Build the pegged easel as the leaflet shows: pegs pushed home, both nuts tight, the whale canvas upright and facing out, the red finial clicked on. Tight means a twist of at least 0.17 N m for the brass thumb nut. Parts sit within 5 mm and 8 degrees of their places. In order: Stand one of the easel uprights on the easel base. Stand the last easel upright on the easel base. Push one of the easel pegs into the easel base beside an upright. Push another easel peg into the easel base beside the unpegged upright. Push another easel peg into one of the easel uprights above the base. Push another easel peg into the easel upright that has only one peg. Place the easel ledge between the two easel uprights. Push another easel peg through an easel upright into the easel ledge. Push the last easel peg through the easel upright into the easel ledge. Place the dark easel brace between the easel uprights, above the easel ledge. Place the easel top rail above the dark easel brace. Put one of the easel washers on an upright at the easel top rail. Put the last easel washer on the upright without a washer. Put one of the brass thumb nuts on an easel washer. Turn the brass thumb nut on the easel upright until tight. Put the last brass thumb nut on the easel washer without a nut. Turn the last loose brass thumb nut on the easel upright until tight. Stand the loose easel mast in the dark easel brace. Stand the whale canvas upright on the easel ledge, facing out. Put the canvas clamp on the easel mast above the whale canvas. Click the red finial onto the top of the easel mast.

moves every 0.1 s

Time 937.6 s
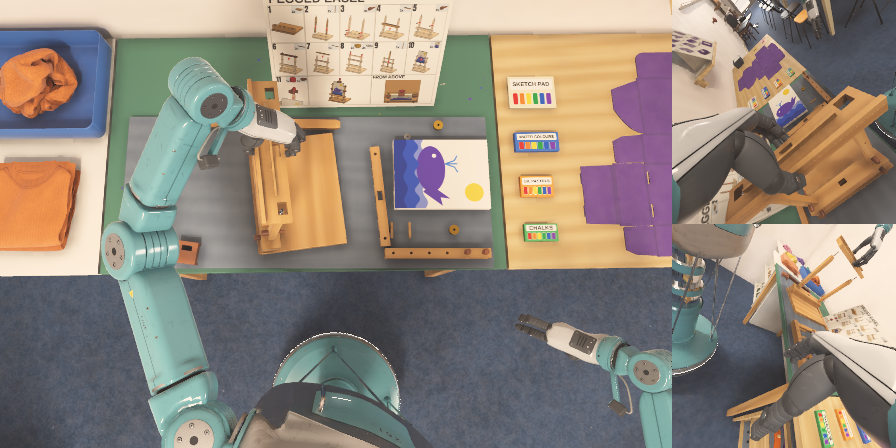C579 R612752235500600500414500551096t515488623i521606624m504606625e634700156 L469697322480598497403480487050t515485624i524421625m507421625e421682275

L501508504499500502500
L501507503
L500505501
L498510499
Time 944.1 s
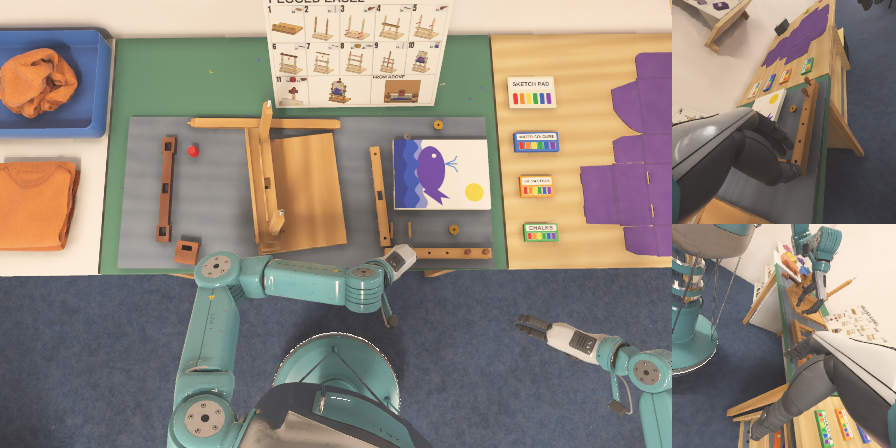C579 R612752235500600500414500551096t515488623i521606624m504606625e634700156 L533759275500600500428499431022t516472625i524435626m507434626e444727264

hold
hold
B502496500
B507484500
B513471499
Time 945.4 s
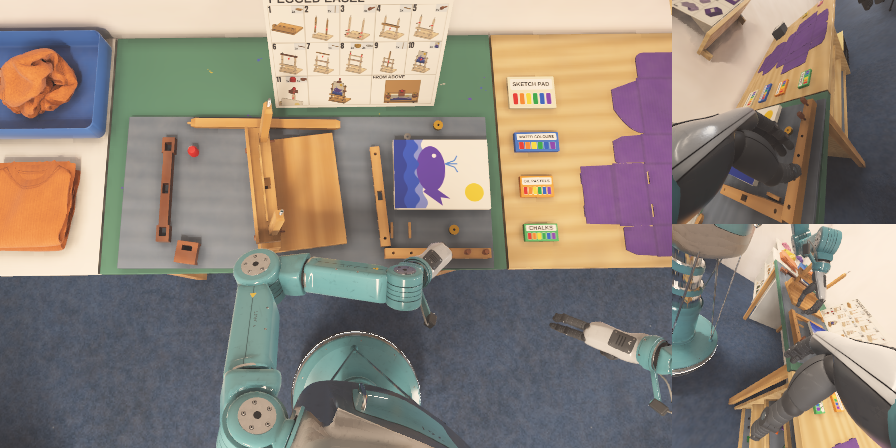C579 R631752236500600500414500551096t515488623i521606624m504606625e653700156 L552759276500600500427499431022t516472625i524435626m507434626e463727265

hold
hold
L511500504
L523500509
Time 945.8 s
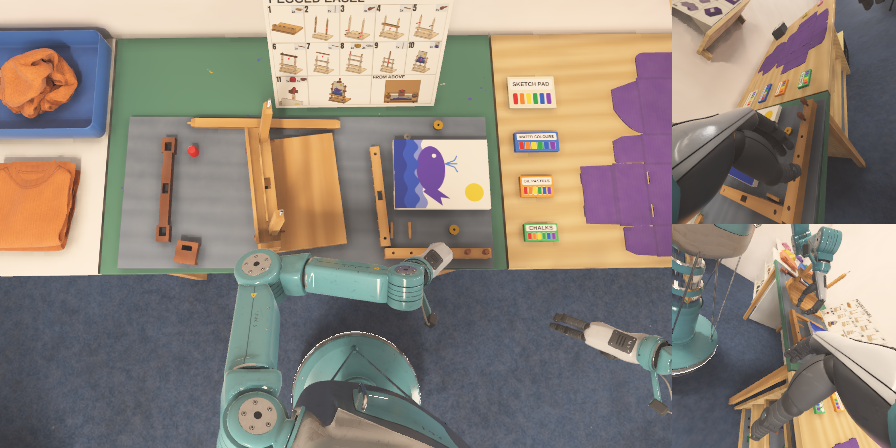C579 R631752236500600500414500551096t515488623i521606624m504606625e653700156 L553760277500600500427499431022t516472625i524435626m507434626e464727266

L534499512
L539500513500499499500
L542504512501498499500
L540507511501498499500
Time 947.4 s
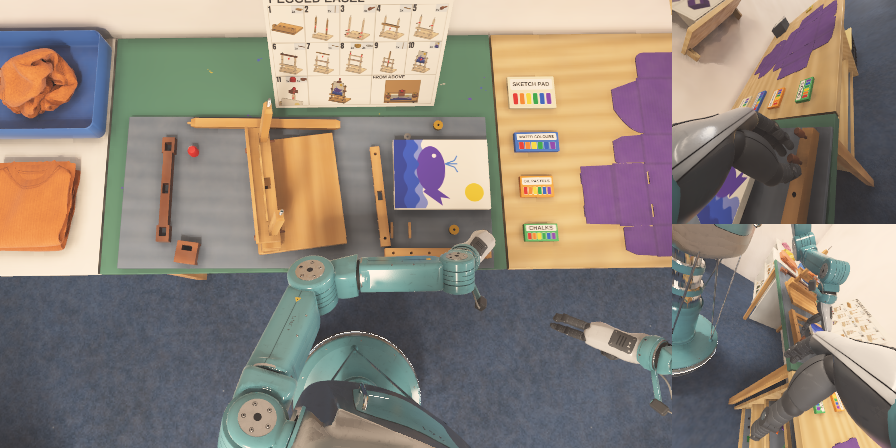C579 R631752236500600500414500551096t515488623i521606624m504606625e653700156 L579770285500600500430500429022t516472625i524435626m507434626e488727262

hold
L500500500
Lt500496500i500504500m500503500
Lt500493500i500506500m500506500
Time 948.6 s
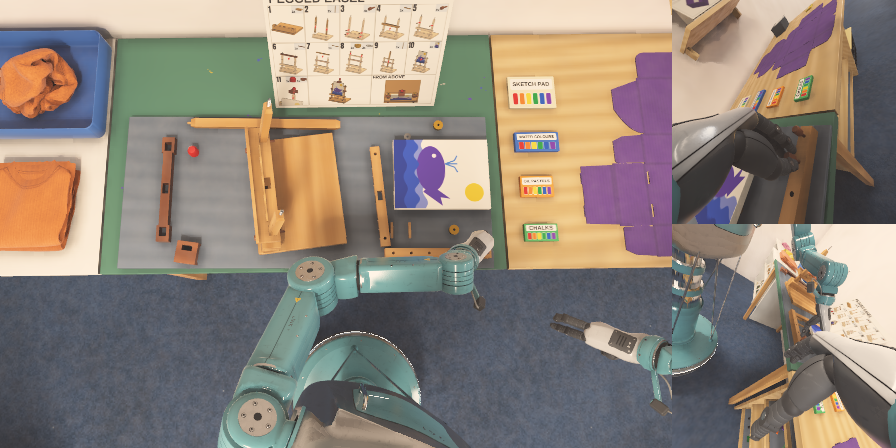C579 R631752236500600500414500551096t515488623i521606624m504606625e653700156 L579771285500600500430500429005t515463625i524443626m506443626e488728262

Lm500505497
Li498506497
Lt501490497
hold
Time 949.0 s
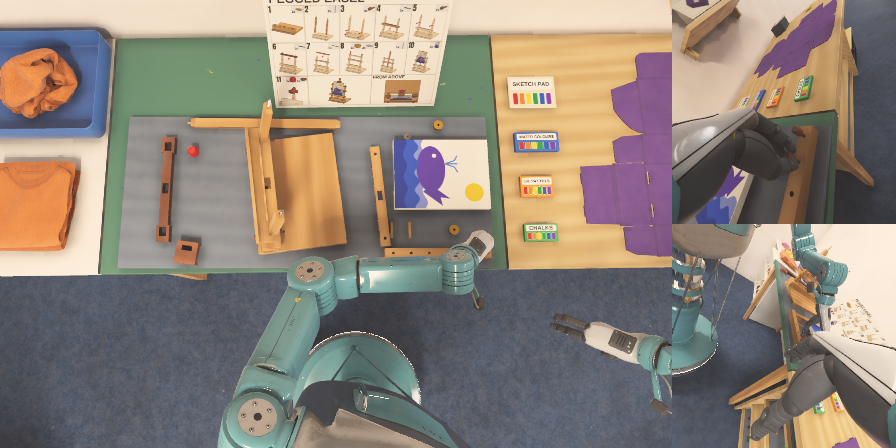C579 R631752236500600500414500551096t515488623i521606624m504606625e653700156 L579771285500600500430500429005t516463624i524443625m506443625e488728262

hold
L500489500e499494505
L499476500499500499500e498490509
L492466502498498496500
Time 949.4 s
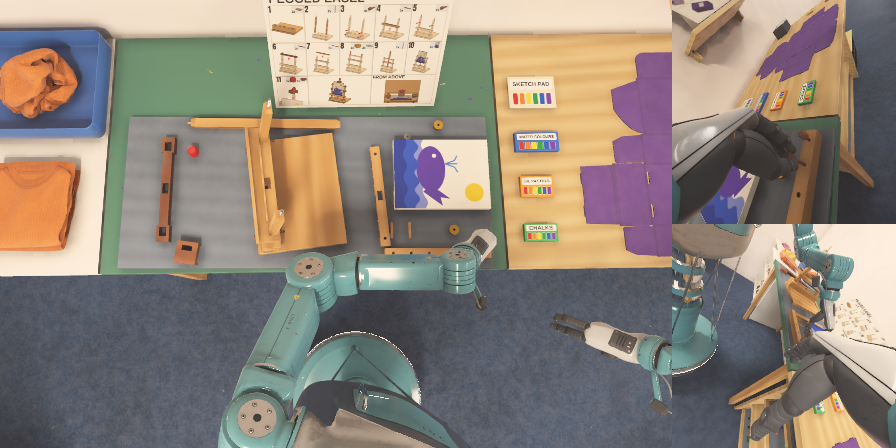C579 R631752236500600500414500551096t515488623i521606624m504606625e653700156 L578764285501600499430501428005t516463624i524443625m506443625e488725264

L483462504497495493500
L472461507496493491500
L464462509495492490500
L458463511494492489500
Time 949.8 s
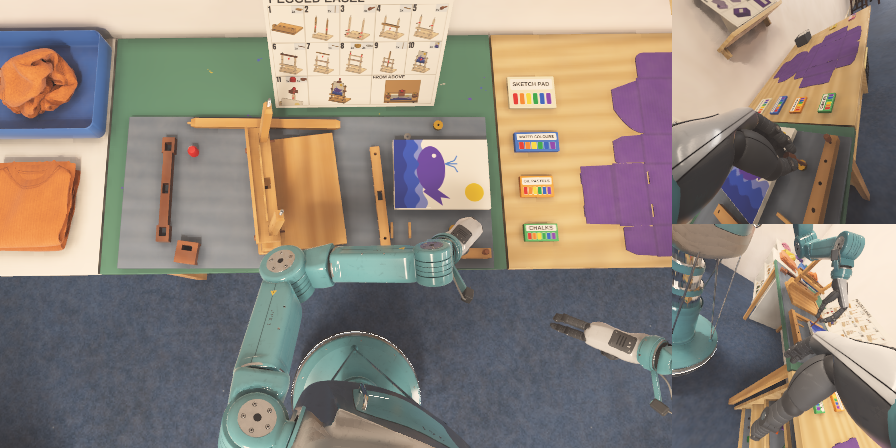C579 R631752236500600500414500551096t515488623i521606624m504606625e653700156 L566748287515599495438505422005t516463624i524443625m506443625e476724267

L456465512494492488500
L455468513494491489500e453495501
L455469514494491489500e453492499
L454470514494491489500
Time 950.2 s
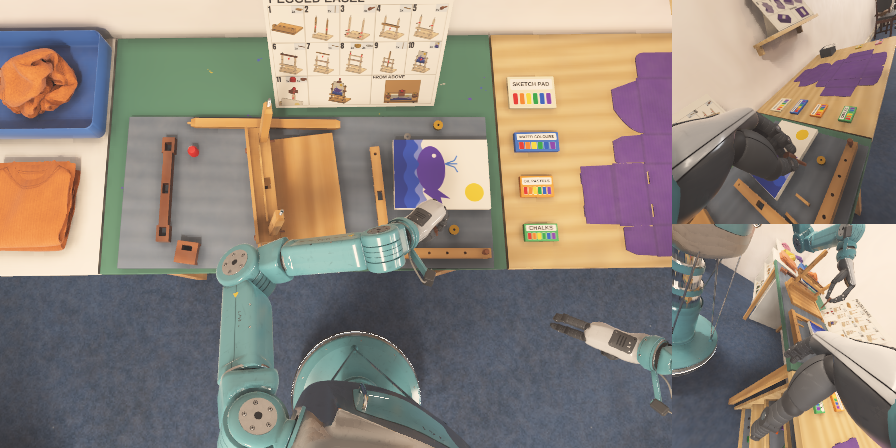C579 R631752236500600500414500551096t515488623i521606624m504606625e653700156 L551736292531595490448508415005t516463624i524443625m506443625e456723268

L454472515494491488500
L453474516494491488500
L452475517494492488500
L452477518494492488500
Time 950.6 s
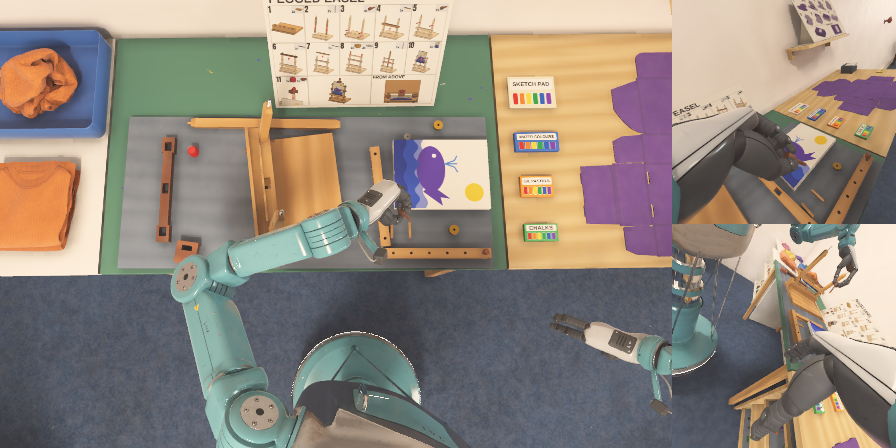C579 R631752236500600500414500551096t515488623i521606624m504606625e653700156 L532724299548587487461509408005t516463624i524443625m506443625e437719263

L452479519494491488500
L451480519494490488500
L450482520494490488500
L450485521494491488500
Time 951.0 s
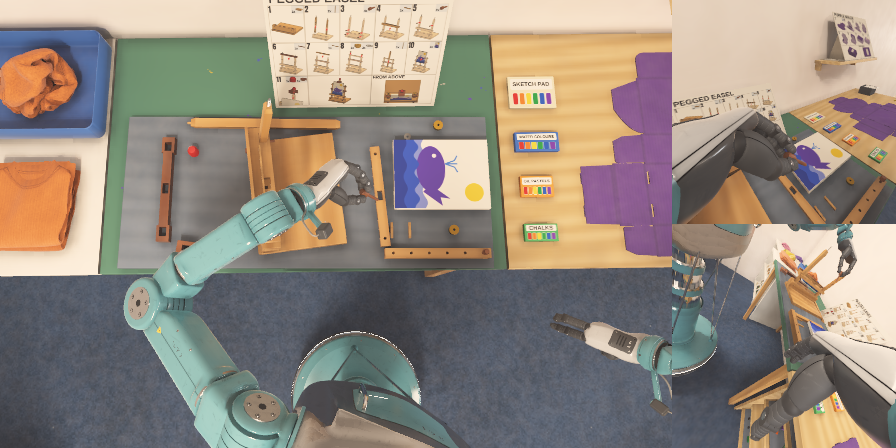C579 R631752236500600500414500551096t515488623i521606624m504606625e653700156 L509714308566574488477506403005t516463624i524443625m506443625e419712253

L450488521494491488500
L449491522493490488500
L449493523493490487500
L449496523494490487500
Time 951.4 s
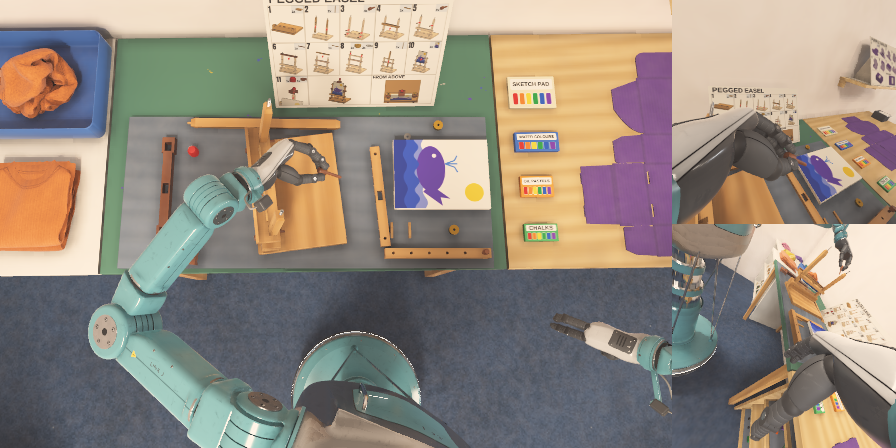C579 R631752236500600500414500551096t515488623i521606624m504606625e653700156 L489710317580560492491499400005t516463624i524443625m506443625e407706242

L449500524494490487500
L450504524493490487500
L450507524493490487500
L451511524493490487500
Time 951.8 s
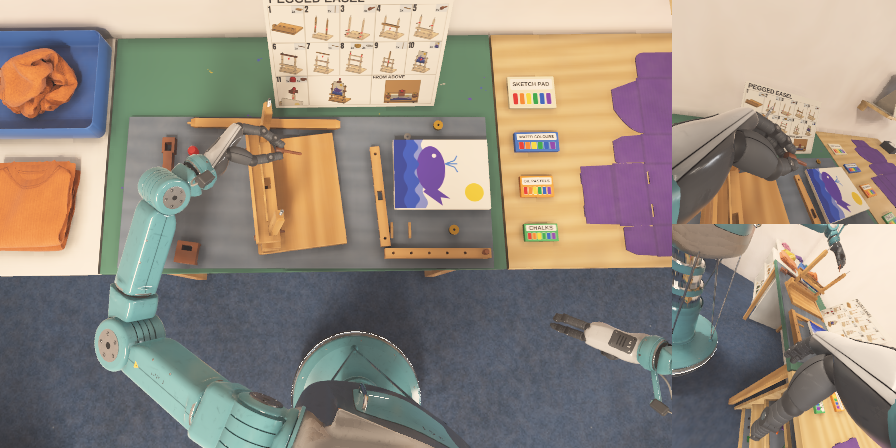C579 R631752236500600500414500551096t515488623i521606624m504606625e653700156 L468711328590543499504490401005t516463624i524443625m506443625e407712237

L452514524493490487500
L454518523493489487500
L456522523493489487500
L459527524494491489500
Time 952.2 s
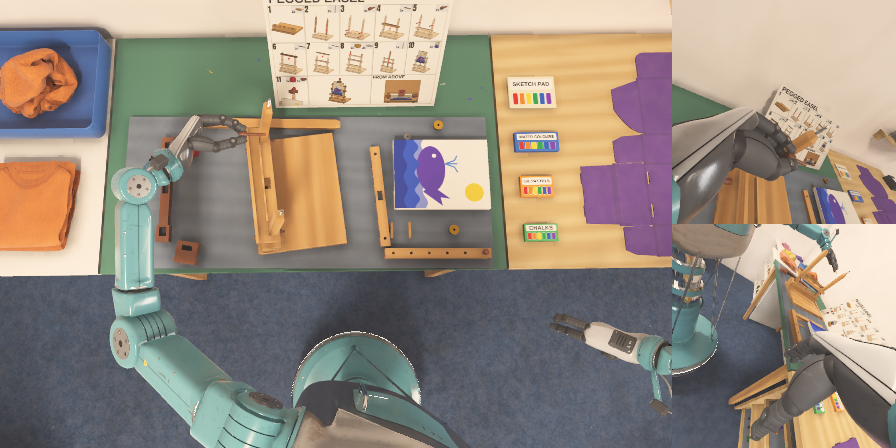C579 R631752236500600500414500551096t515488623i521606624m504606625e653700156 L449718338596525510515478404005t516463624i524443625m506443625e411717238

L464530524496494493500
L481529521498496496500
L497523516499498499500
L504514508
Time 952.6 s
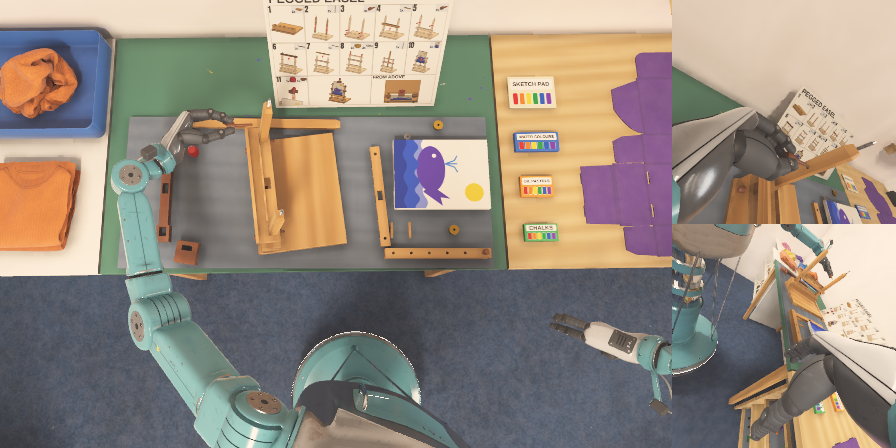C579 R631752236500600500414500551096t515488623i521606624m504606625e653700156 L442729346597520513518474405005t516463624i524443625m506443625e417719246

L502505503
hold
hold
hold
L506500501500500504500
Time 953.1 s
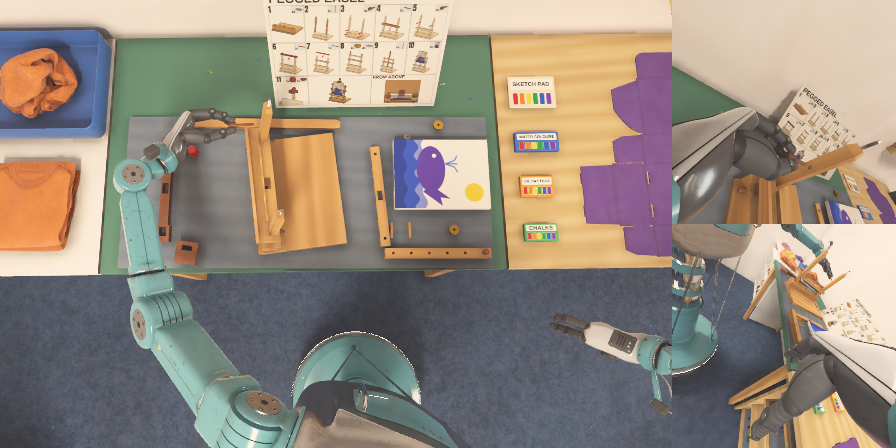C579 R631752236500600500414500551096t515488623i521606624m504606625e653700156 L443729346597520513518474405005t516463624i524443625m506443625e418719246

L511500502499500507500
L509500502
hold
hold
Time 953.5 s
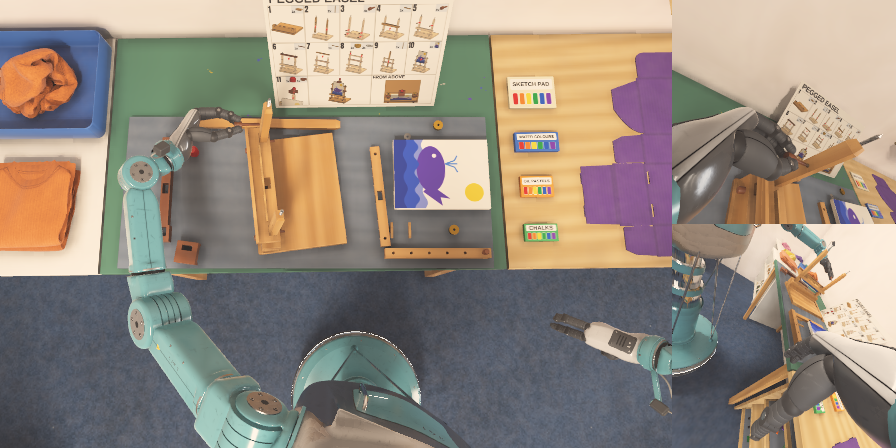C579 R631752236500600500414500551096t515488623i521606624m504606625e653700156 L446730347596527513520475405005t516463624i524443625m506443625e417719246

hold
L502500500
L503500500
L503501501
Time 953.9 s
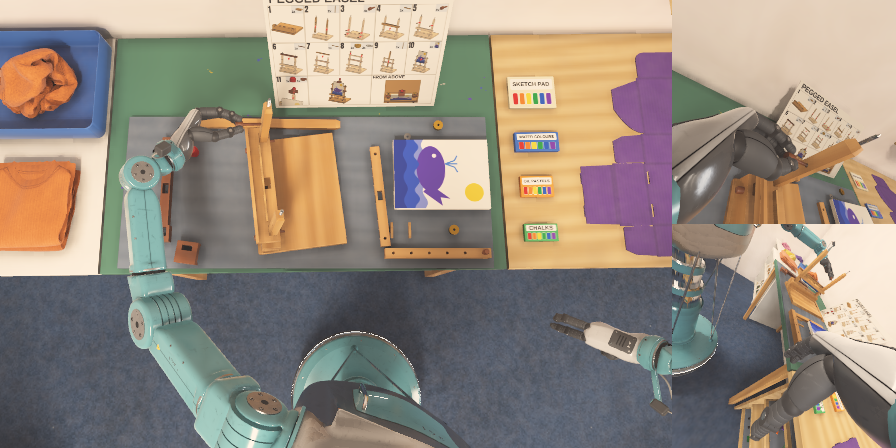C579 R631752236500600500414500551096t515488623i521606624m504606625e653700156 L446730347596526513520475405005t516463624i524443625m506443625e417719246

L503501501
L503501501
L503501500
hold
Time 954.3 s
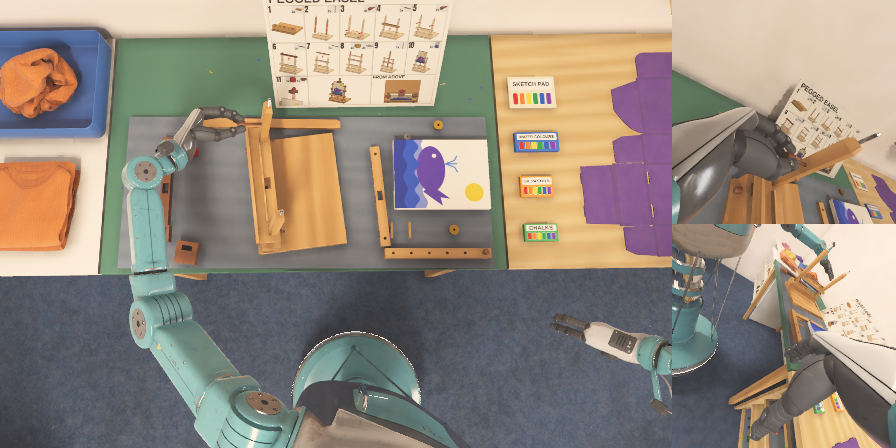C579 R631752236500600500414500551096t515488623i521606624m504606625e653700156 L448730347596526513520475405005t516463624i524443625m506443625e418719246

hold
hold
L506501501
L512502501500499500500
L514503502
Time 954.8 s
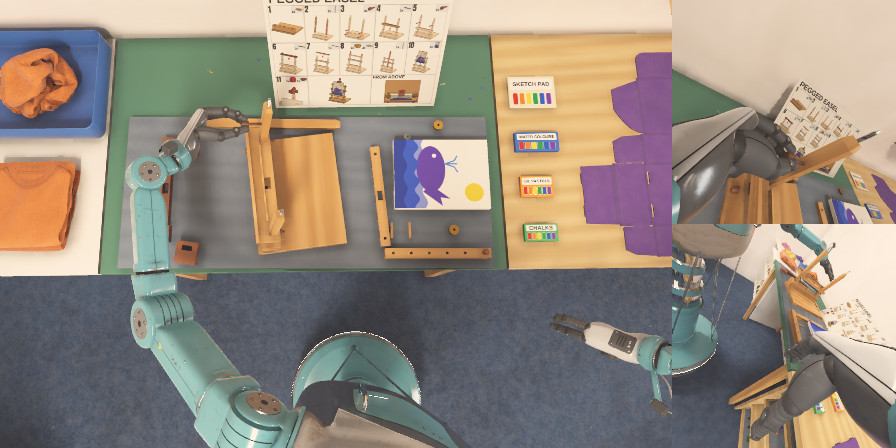C579 R631752236500600500414500551096t515488623i521606624m504606625e653700156 L450730347595527514520475405005t516463624i524443625m506443625e418720246

L514503502
L514503502t500489496m500504498
L513503501
L508502501
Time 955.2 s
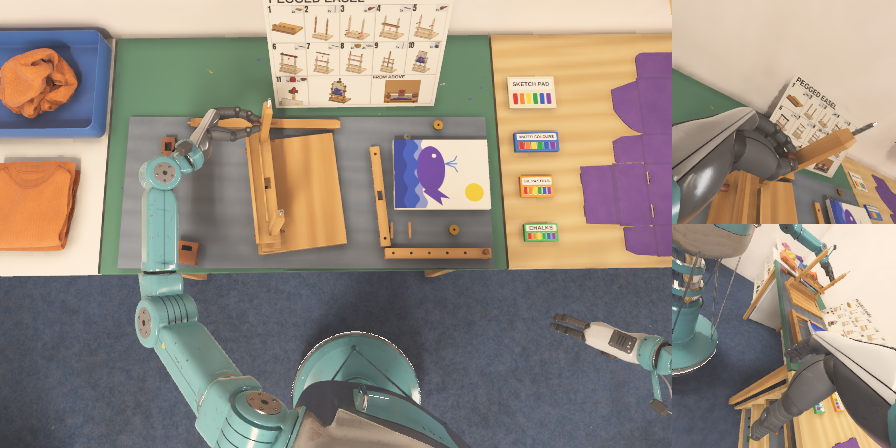C579 R631752236500600500414500551096t515488623i521606624m504606625e653700156 L456732348595526514521475406005t515463624i524443625m506442625e419722246

hold
hold
hold
Lt500495498i499503499m500502499
Lt500499500i500501500m500500501
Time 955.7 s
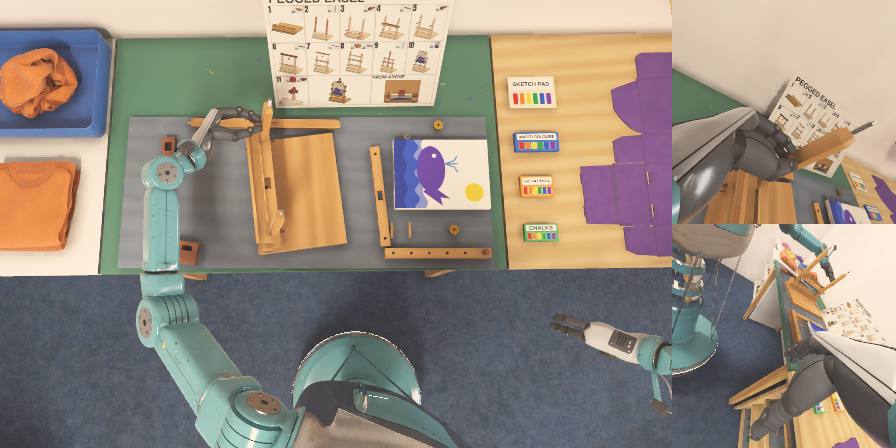C579 R631752236500600500414500551096t515488623i521606624m504606625e653700156 L456732348595526514521475406005t515463624i524444625m506443625e419722246

Lt500501500i500499500m500499500
Lt500501500i500498500m500498500
Lt500502500i500497500m500497500
Lt500502500i500497500m500497500
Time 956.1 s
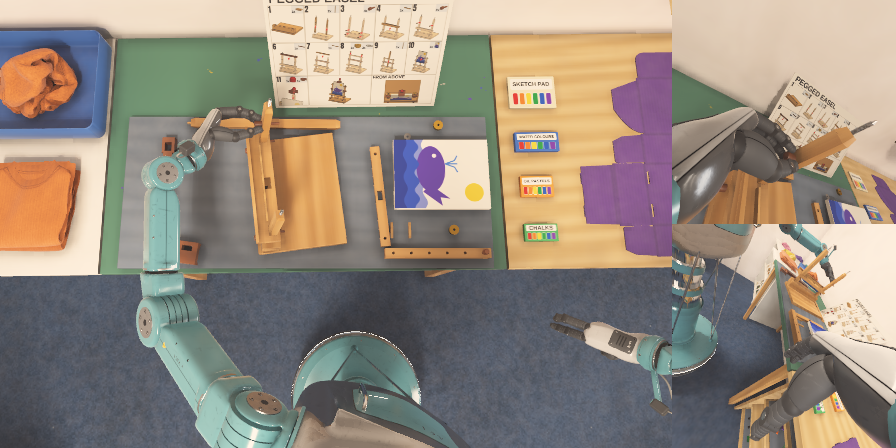C579 R631752236500600500414500551096t515488623i521606624m504606625e653700156 L456732348595526514521475406009t515465624i524441625m506441625e420722246

Lt500507500i500493500m500492500
Li500493500m500491500
Lt500504500i500496500m500491501
hold
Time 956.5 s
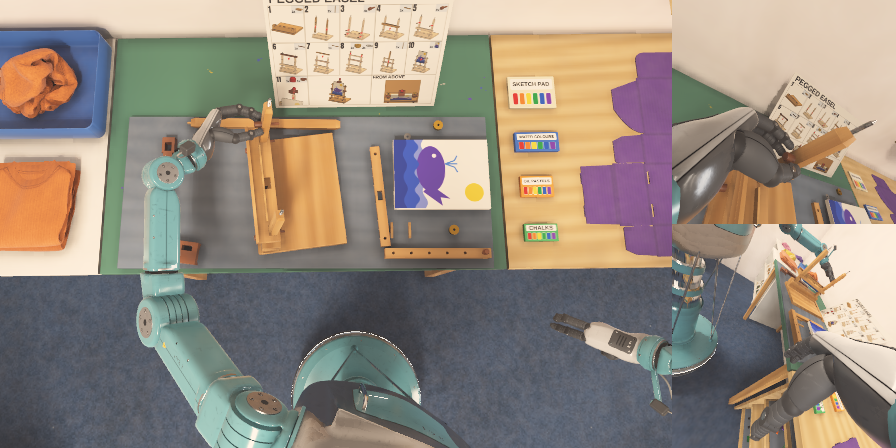C579 R631752236500600500414500551096t515488623i521606624m504606625e653700156 L456732348595526514521475406023t515471624i524435625m506433625e420722246

L494498499m500500501
L482494496501500500500m500503500
L480485489503501503500m500504500
L490472479506503506500
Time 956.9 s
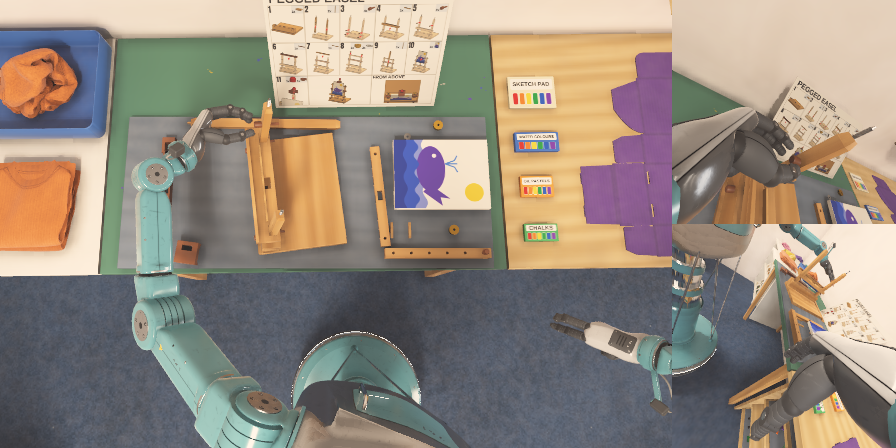C579 R631752236500600500414500551096t515488623i521606624m504606625e653700156 L451729346595527514521477405023t515472624i524435625m506433625e417720244

L507464473507505508500
L524464471507506508500e480488479
L536469472507506508500e484489483
L542474473508506509500e488489489
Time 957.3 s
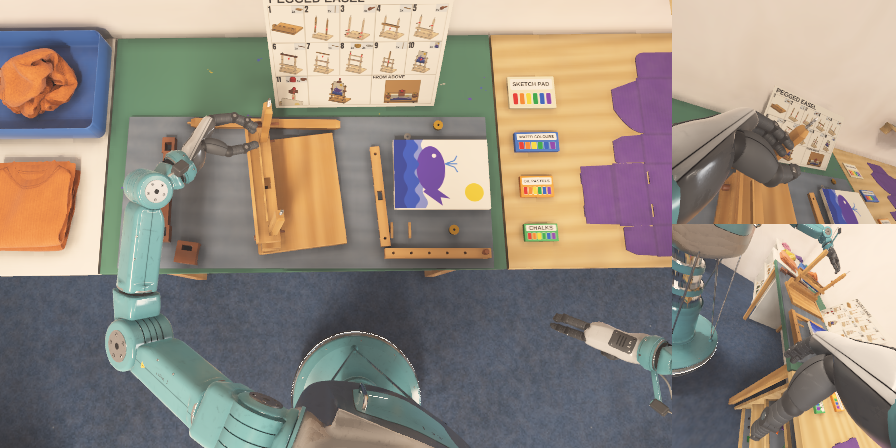C579 R631752236500600500414500551096t515488623i521606624m504606625e653700156 L459716335592537511516489402022t515472624i524435625m506435625e409716236

L546478475507506509500
L548482477507507509500
L550487478507507509500
L552491479506507509500
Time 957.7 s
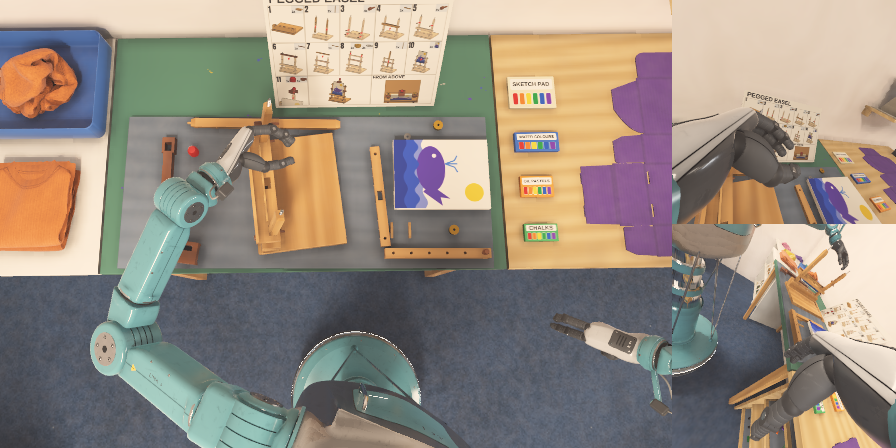C579 R631752236500600500414500551096t515488623i521606624m504606625e653700156 L476709325588547508509500400022t515472624i524435625m506435625e406710236

L553494480506507509500
L553498481506508510500
L553503481506508510500
L553507482505507510500
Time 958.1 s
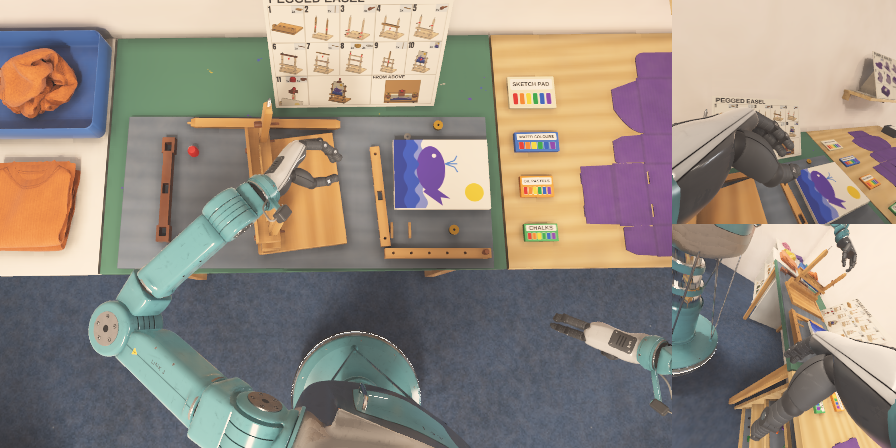C579 R631752236500600500414500551096t515488623i521606624m504606625e653700156 L500708316579561503496510401022t515472624i524435625m506435625e409706245

L553509483505508511500
L553511484506508511500
L553514483506508511500
L552518483505508511500
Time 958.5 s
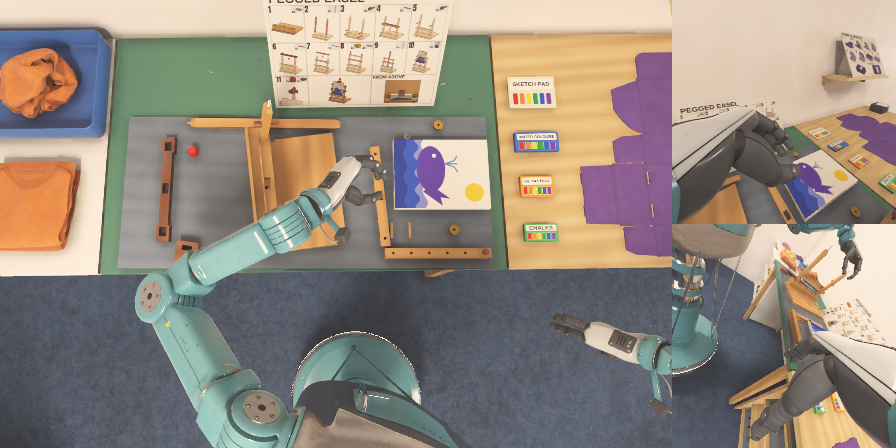C579 R631752236500600500414500551096t515488623i521606624m504606625e653700156 L522713309569572500484516403022t515472624i524435625m506435625e425716257

L551520484504509512500
L550522485504509512500
L549524485504509512500
L548526485505509512500
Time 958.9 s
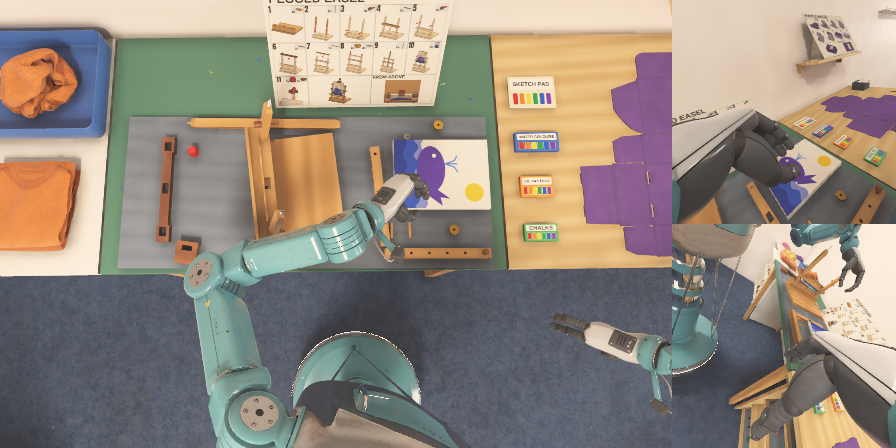C579 R631752236500600500414500551096t515488623i521606624m504606625e653700156 L542723302555583497468518407022t515472624i524435625m506435625e444721265

L547528485504509513500
L546530485504509513500
L545531485504509513500
L544532484504509514500
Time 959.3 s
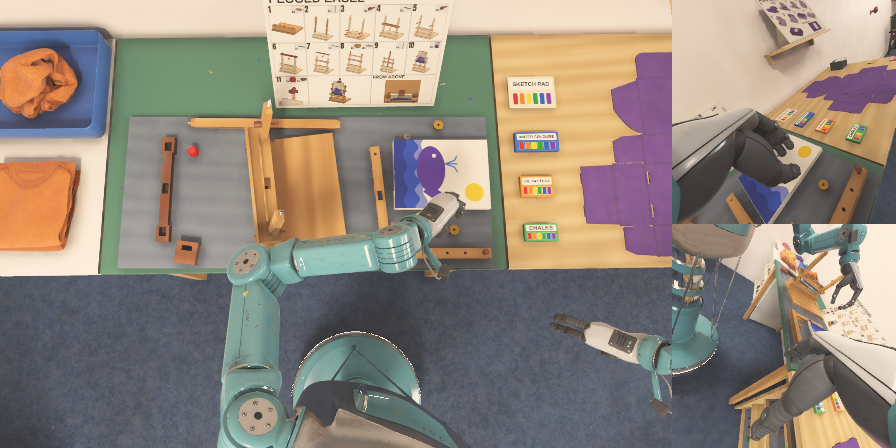C579 R631752236500600500414500551096t515488623i521606624m504606625e653700156 L561736295538592496453516413022t515472624i524435625m506435625e464724268

L543534485504509514500
L543535485504509514500e545496499
L541537485503509514500
L540538485503510514500
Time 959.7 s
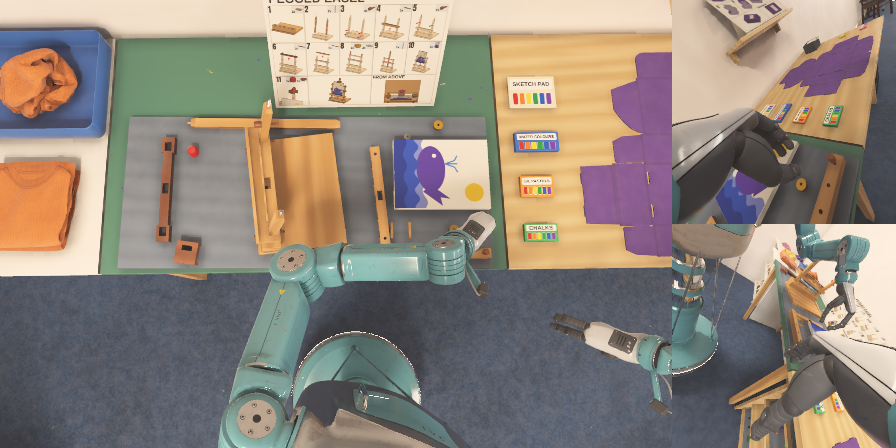C579 R631752236500600500414500551096t515488623i521606624m504606625e653700156 L578751289517598497439509421022t515472624i524435625m506435625e483723267

L535536487503509513500
L527532489503508512500
L517522493502505508500
L507510497
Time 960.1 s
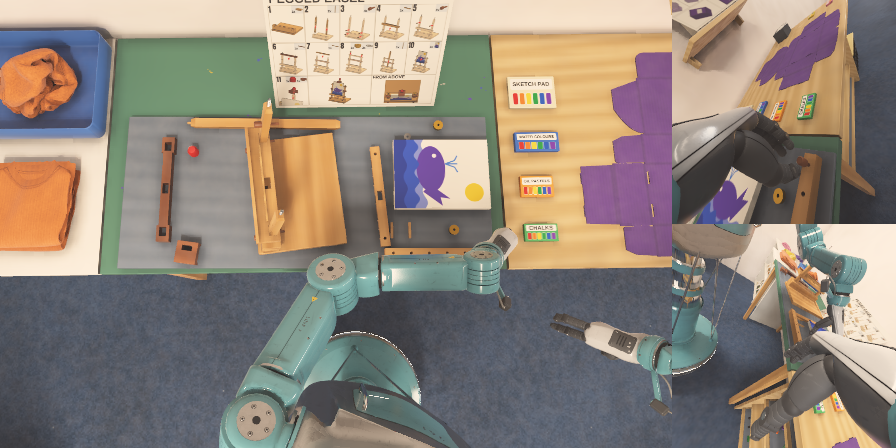C579 R631752236500600500414500551096t515488623i521606624m504606625e653700156 L589764284500600500430500428022t515472624i524435625m506435625e499721262

L501502500500501500500
hold
L500500500
hold
hold
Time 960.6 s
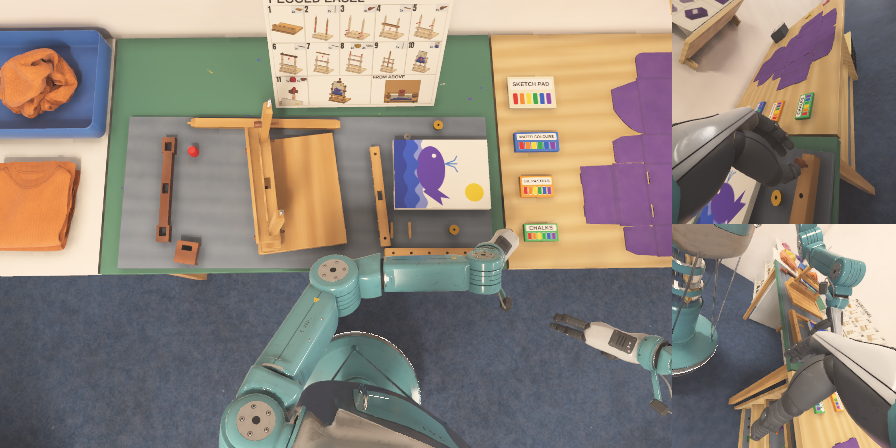C579 R631752236500600500414500551096t515488623i521606624m504606625e653700156 L590764284500600500429500429022t515472624i524435625m506435625e499721262

L500507500
L500514500
L499517500
L499514500
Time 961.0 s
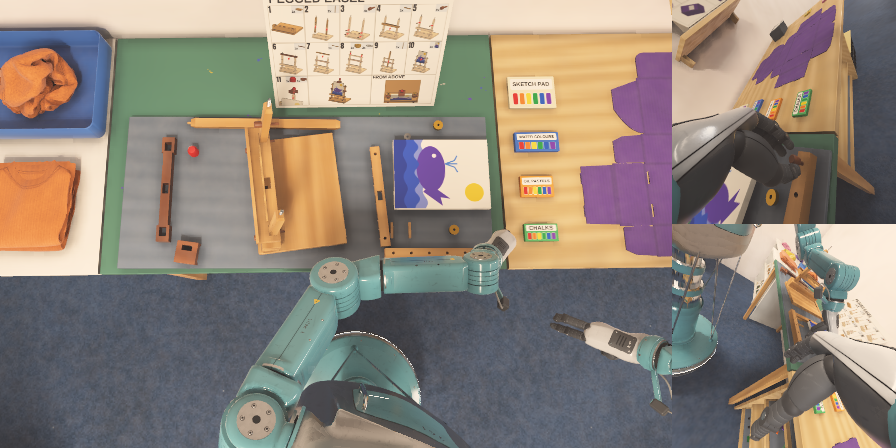C579 R631752236500600500414500551096t515488623i521606624m504606625e653700156 L590769284500600500429500429022t515472624i524435625m506435625e499723261

L500509500
hold
L500500500
Lt500497500i500502500m500503500
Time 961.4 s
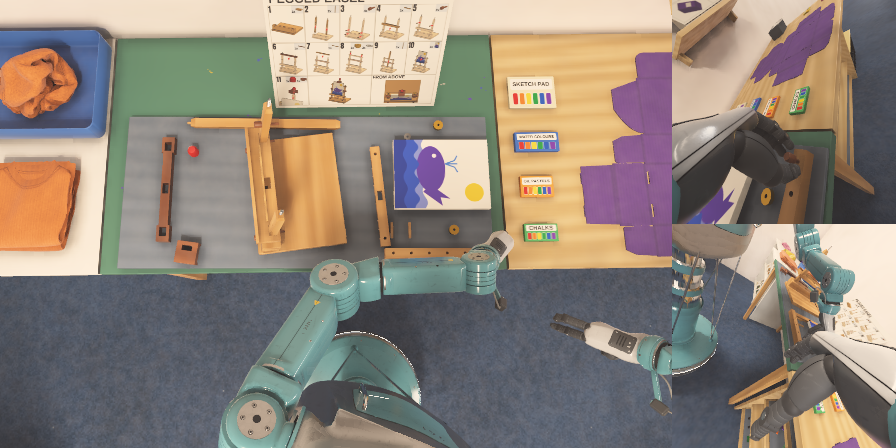C579 R631752236500600500414500551096t515488623i521606624m504606625e653700156 L590771284500600500429500429022t515471624i524435625m506435625e499723260

Lt500495500i500504500m500505500
Li500504500m500505500
Lt500495500i500505500m500505500
Lt500495500i500505500m500505500
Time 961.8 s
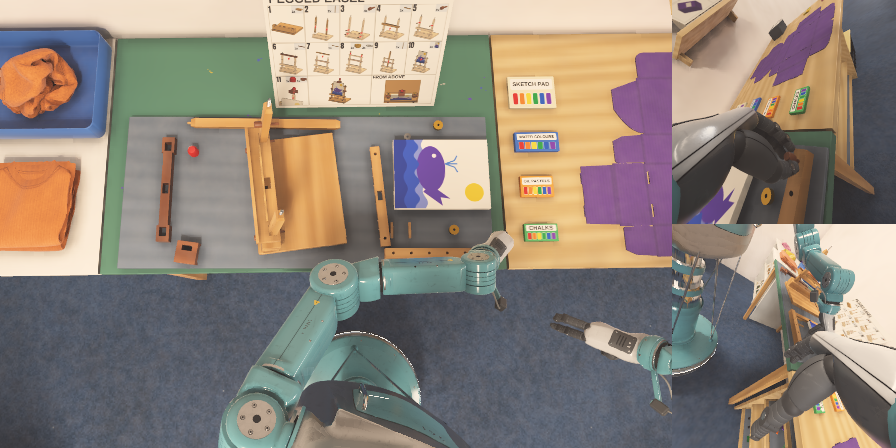C579 R631752236500600500414500551096t515488623i521606624m504606625e653700156 L589771284500600500430500429011t515466624i524440625m506441626e499724260

Li500505500m500505500
Lt500499500i500505500m500506500
Lt500497499i499501500m500501499
Lt501492497i499502499m500502498
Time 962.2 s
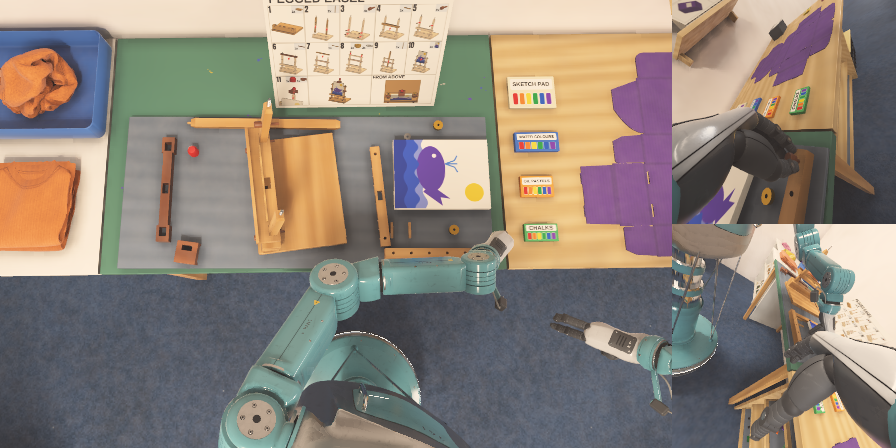C579 R631752236500600500414500551096t515488623i521606624m504606625e653700156 L589771284500600500430500429008t515466625i524443626m506444626e499723260

Lt501487496i499503498m500503497
Lt501489496
Lt501490497i499506498m500505498
hold
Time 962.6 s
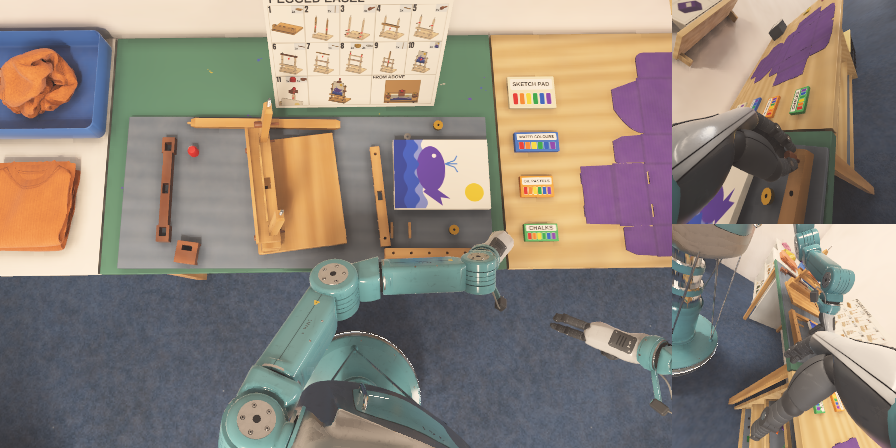C579 R631752236500600500414500551096t515488623i521606624m504606625e653700156 L589771284500600500430500429005t515463624i525442625m507443625e499723260

hold
L500488500i498506498
L498476500499499499500
L489468502496497495500e483494513
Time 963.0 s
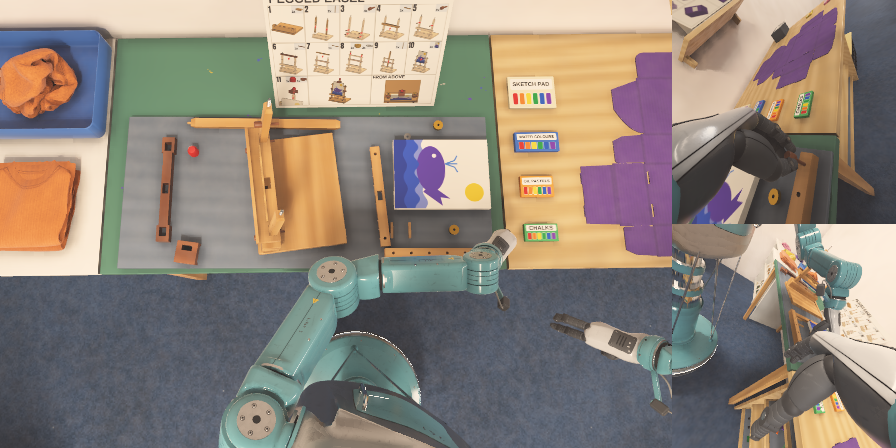C579 R631752236500600500414500551096t515488623i521606624m504606625e653700156 L589765284501600499430500428005t515463624i524442625m507444625e499722261

L478468504493495490500
L468466507491493487500
L463466507490493486500
L461466507490492486500
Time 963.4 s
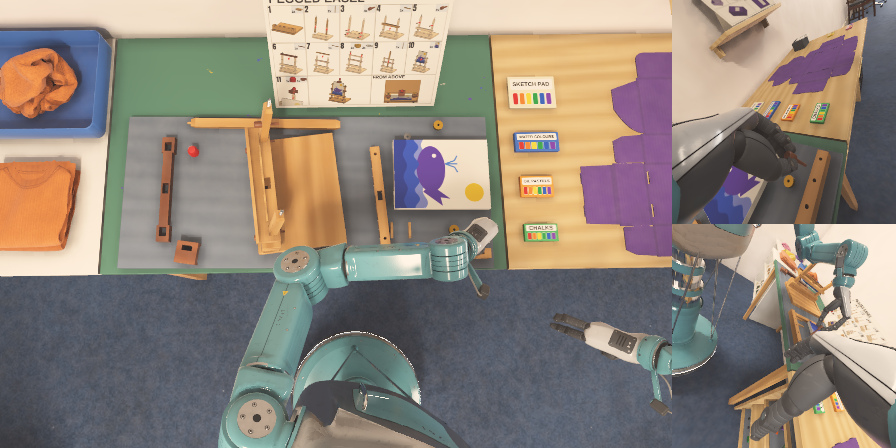C579 R631752236500600500414500551096t515488623i521606624m504606625e653700156 L576750287521597488438504422005t515463624i524442625m507444625e483724267

L460466508489492486500
L459466508489491486500
L457467508489491487500e454499499
L456467508489491487500e454496498
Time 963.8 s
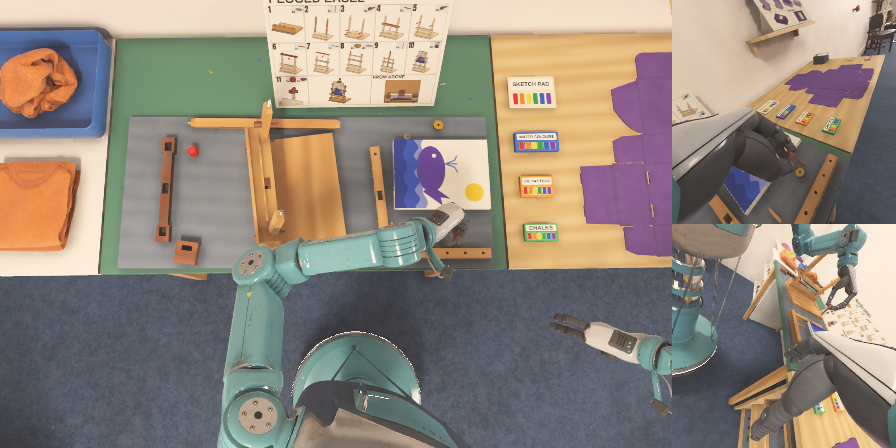C579 R631752236500600500414500551096t515488623i521606624m504606625e653700156 L560736290541588478449503414005t515463624i524442625m507444625e464725267

L456467509489491487500
L455468510489490487500
L454467510489490487500
L452468509489489488500
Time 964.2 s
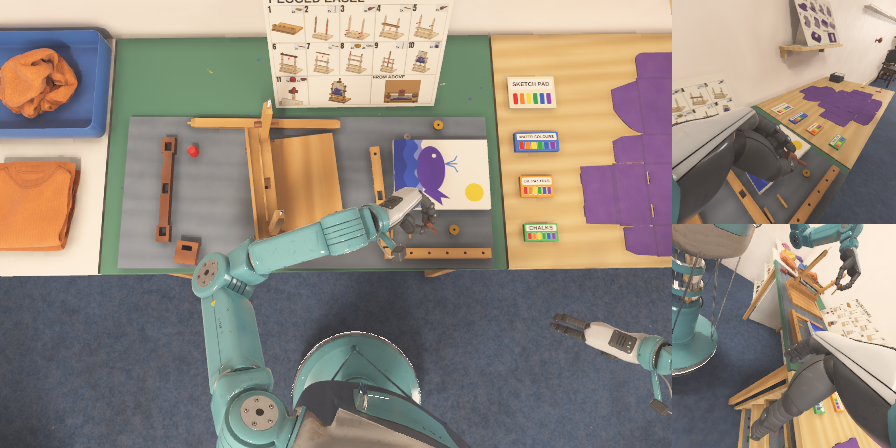C579 R631752236500600500414500551096t515488623i521606624m504606625e653700156 L542721293561575473462497408005t515463624i524442625m507444625e445723264

L452470509489489489500
L452471509489489489500
L451472509489489490500
L450474509489489490500
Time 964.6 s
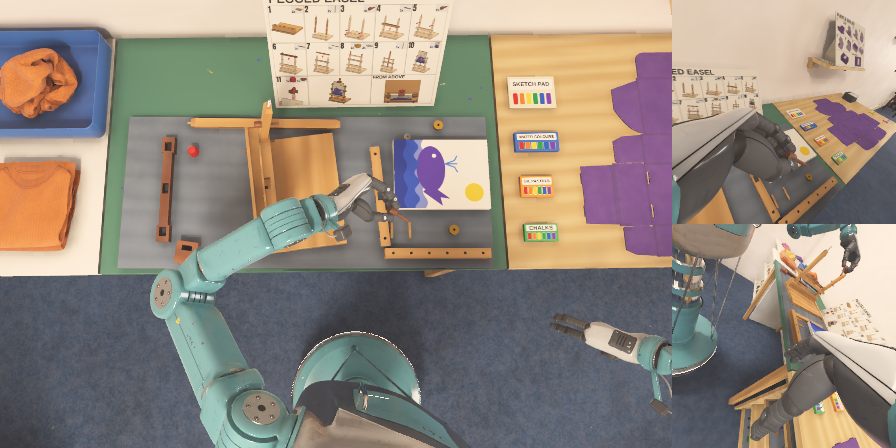C579 R631752236500600500414500551096t515488623i521606624m504606625e653700156 L522709297575560474476487404005t515463624i524442625m507444625e427718257

L449476509489489490500
L448478508489489491500
L447480508490489492500
L446483507490489492500e479498471
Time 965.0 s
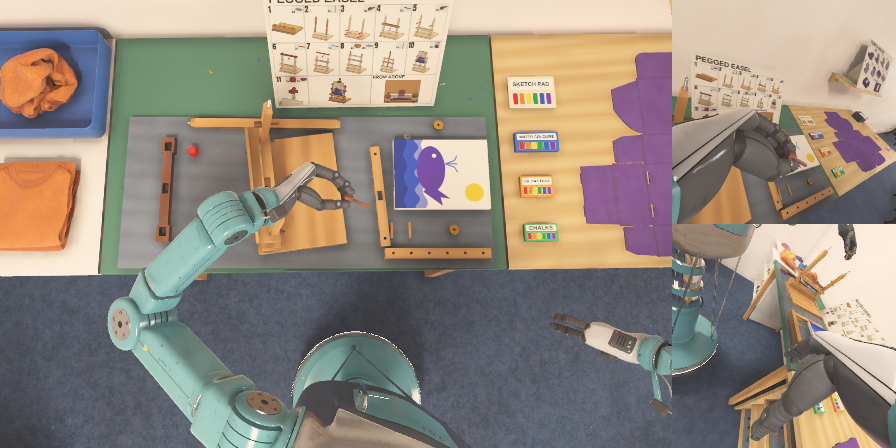C579 R631752236500600500414500551096t515488623i521606624m504606625e653700156 L500699301586546479490475404005t515463624i524442625m507444625e412711246

L445487506489488492500e488508473
L444493504488488493500e494515475
L443498503488488494500
L443505500488488494500
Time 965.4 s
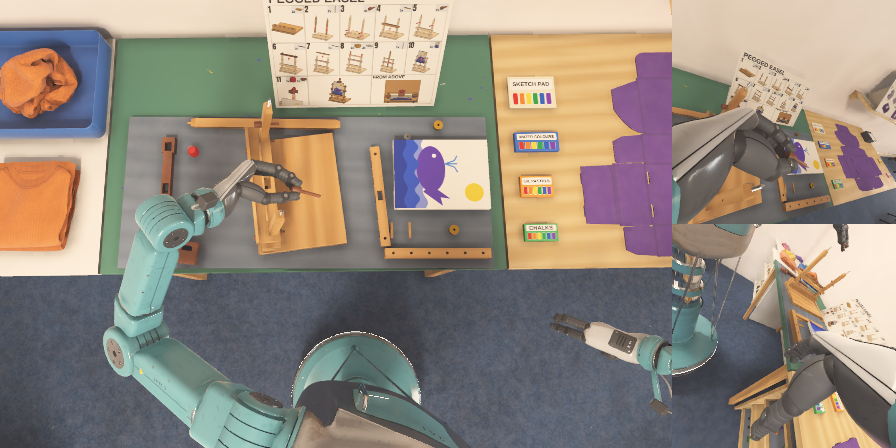C579 R631752236500600500414500551096t515488623i521606624m504606625e653700156 L477695303593534488503460408005t515463624i524442625m507444625e409716235

L444512498488488494500
L447521494488488495500
L451529490488488495500
L457537487488488495500
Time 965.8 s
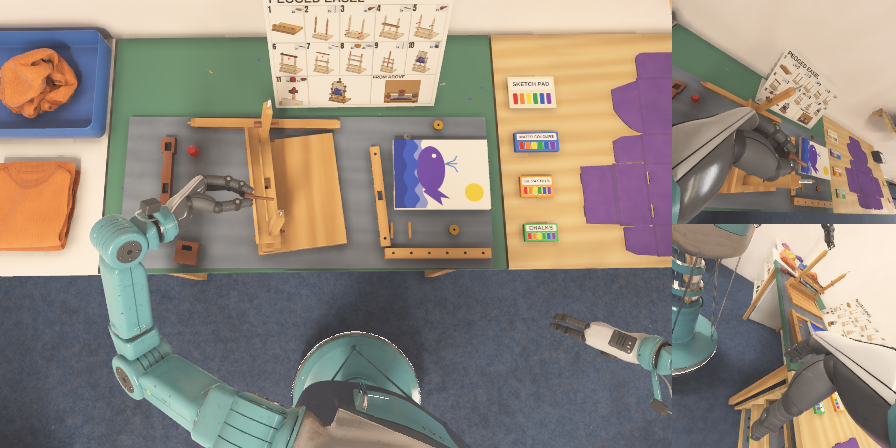C579 R631752236500600500414500551096t515488623i521606624m504606625e653700156 L456704300597524501514445418005t515463624i524442625m507444625e410724224

L464544484487488496500
L475550481487488497500
L486550480489489497500
L500542485493493498500i499507498m499503499
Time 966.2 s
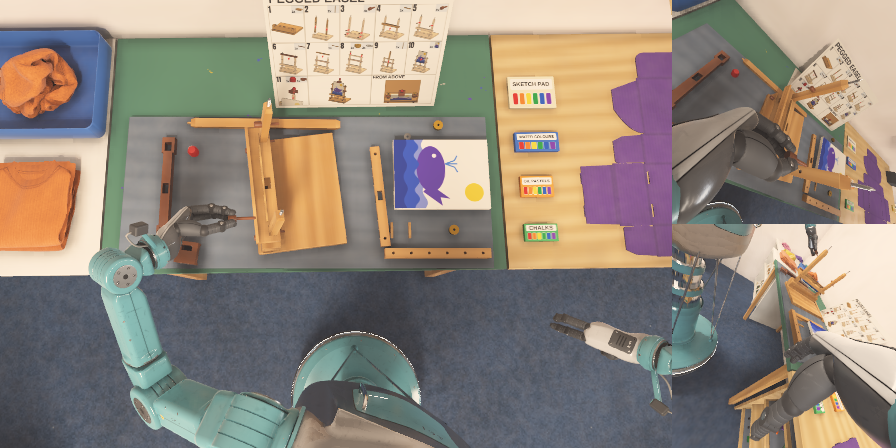C579 R631752236500600500414500551096t515488623i521606624m504606625e653700156 L447721294597520512523432430005t515463624i524442625m507444625e415734209

L511531491
L511517496
hold
hold
hold
